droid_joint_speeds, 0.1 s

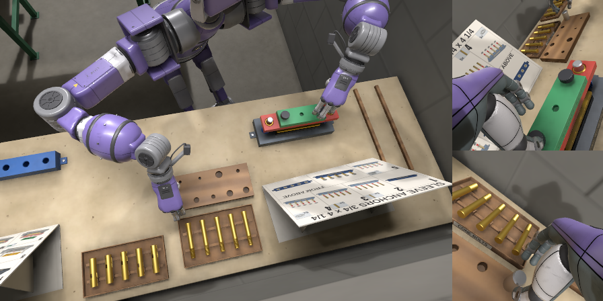R joints 145 82 -104 119 -115 75 -120, 504 -373 81, 0 0 -100, 94 -35 0, 41, tips 15 19 124, 24 75 125, 6 75 125, -10 40 66. L joints 145 58 -92 104 112 -66 -11, 514 156 170, 0 0 -100, -53 85 0, 42, tips 16 -18 124, 24 -75 125, 6 -75 125, -10 -40 66. Torso joints 323. Base. Camera 657 -340 920, -23 21 -95, 56 82 4

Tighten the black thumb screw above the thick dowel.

[-0.04, 0.00, -0.03, 0.01, -0.04, -0.04, 0.03, 0.57, 0.000, 0.000, 0.000, 0.000, 0.000, 0.000, 0.000, 0.000, 0.000, 0.000, 0.000, 0.000, 0.26, 0.00, -0.30, 0.36, -0.48, 0.20, 1.07, 0.56, 0.000, 0.000, 0.000, 0.000, 0.000, 0.000, 0.000, 0.000, 0.000, 0.000, 0.000, 0.000, 0.018, 0.000, 0.000, 0.00]
